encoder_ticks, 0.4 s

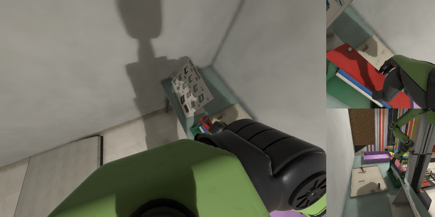R joints -44 40 124 -91 103, 152 -389 200, -20 7 -98, 15 -98 -10, 52, tips 15 15 124, 24 82 125, 6 82 125, -10 44 56. Torso joints 933. Base. Camera 110 -19 906, 42 -13 -90, -29 -96 0
1544,2499,3455,1013,3217,52,15,15,124,24,82,125,6,82,125,-10,44,56,933,0,0,2048

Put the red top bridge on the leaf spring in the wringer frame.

1545,2494,3450,1017,3214,37,16,45,117,23,65,123,6,67,122,-10,44,56,933,0,0,2048
